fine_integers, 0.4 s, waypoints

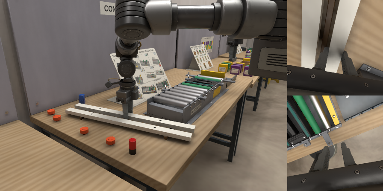R 411 -340 1046, 0 0 -100, 0 -100 0, 30. L 508 420 853, 0 0 -100, 38 -92 0, 31. Base. Camera -114 916 1214, 69 -65 -33, -69 -73 1
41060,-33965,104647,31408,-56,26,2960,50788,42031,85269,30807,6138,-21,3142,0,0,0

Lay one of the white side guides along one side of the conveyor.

41032,-33975,104667,31410,-56,32,2960,51112,39192,93526,30490,7486,-14,0,-6,0,0
